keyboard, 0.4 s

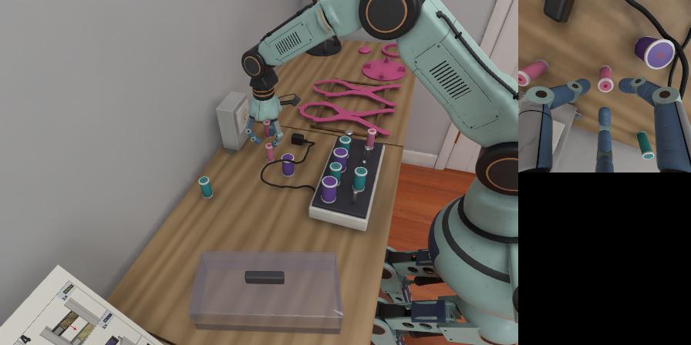R -30 626 805, 0 100 0, -38 0 -92, 42, tips 0 -29 146, 25 14 146, -25 14 146. Base. Camera 716, -6 69 72, 100 9 0

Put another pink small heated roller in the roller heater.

> d1 f19 s1 x13 thumb 0 4 -1 index -5 -3 -2 middle 4 -2 -1
